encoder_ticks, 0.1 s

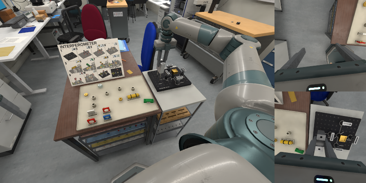R joints 87 66 -80 90 -91 97 -141, 599 -513 908, 0 0 -100, -26 -97 -1, 30. L joints 84 55 -71 110 92 -104 54, 562 330 937, 0 0 -100, -1 -100 0, 128. Torso joints 614. Camera 124 -41 1338, 58 -34 -74, -50 -86 0
3040,2798,1140,3070,1011,3153,440,30,3009,2678,1237,3295,3090,862,2657,128,614

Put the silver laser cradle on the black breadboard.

3033,2798,1138,3070,1008,3145,440,0,3008,2678,1237,3295,3090,862,2657,128,614
